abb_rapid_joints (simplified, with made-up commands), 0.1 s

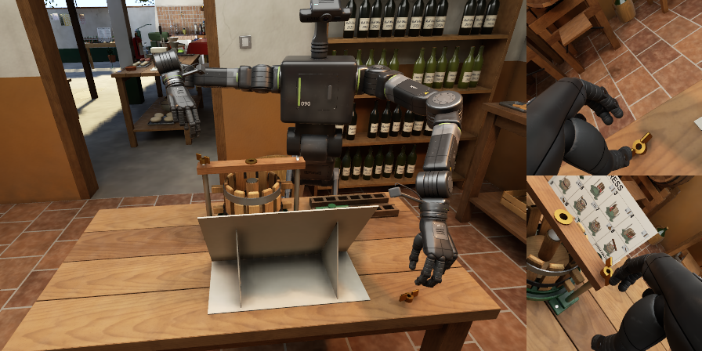R joints 114 87 -94 106 108 -72 -20, 407 -394 345, 0 0 -100, 77 64 0, 66, tips 15 6 124, 23 87 126, 6 87 125, -10 40 66, -22 39 59. L joints 86 33 -111 55 79 -32 49, 685 272 96, 3 -17 -98, -98 -17 0, 36, tips 15 -21 124, 24 -73 126, 6 -72 125, -10 -40 66, -21 -39 60. Torso joints 299. Base. Camera 1318 6 664, -88 -16 -45, -17 99 -2
T_ROB_R: MoveAbsJ [113.9,86.7,-94.0,105.5,108.5,-72.1,-20.4], v10, fine, tool0;
T_ROB_R: g_MoveTo 65.9;
T_ROB_R: Set_thumb [14.9,6.2,124.2];
T_ROB_R: Set_index [23.4,87.1,125.5];
T_ROB_R: Set_middle [6.1,87.2,125.3];
T_ROB_R: Set_ring [-10.1,40.2,66.0];
T_ROB_R: Set_little [-21.7,39.4,59.4];
T_ROB_L: MoveAbsJ [85.8,32.7,-111.1,54.7,79.4,-31.8,48.6], v10, fine, tool0;
T_ROB_L: g_MoveTo 36.4;
T_ROB_L: Set_thumb [14.9,-21.2,124.3];
T_ROB_L: Set_index [24.0,-72.7,125.6];
T_ROB_L: Set_middle [5.8,-72.4,125.0];
T_ROB_L: Set_ring [-9.7,-39.8,65.9];
T_ROB_L: Set_little [-21.0,-38.8,59.9];
Set_torso [299.3];
Set_base [0.0,0.0,0.0];

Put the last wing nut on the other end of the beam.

T_ROB_R: MoveAbsJ [114.0,86.8,-93.9,105.6,108.5,-72.2,-20.3], v10, fine, tool0;
T_ROB_R: g_MoveTo 65.7;
T_ROB_R: Set_thumb [14.8,6.0,124.3];
T_ROB_R: Set_index [23.6,87.6,125.4];
T_ROB_R: Set_middle [6.5,87.8,125.3];
T_ROB_R: Set_ring [-10.1,40.6,65.7];
T_ROB_R: Set_little [-21.1,39.1,59.3];
T_ROB_L: MoveAbsJ [81.3,30.3,-111.0,49.3,80.2,-27.7,46.5], v300, fine, tool0;
T_ROB_L: g_MoveTo 36.3;
T_ROB_L: Set_thumb [14.7,-21.3,124.3];
T_ROB_L: Set_ring [-9.8,-40.2,64.9];
T_ROB_L: Set_little [-20.8,-38.7,60.0];
Set_base [0.1,-0.2,0.0];
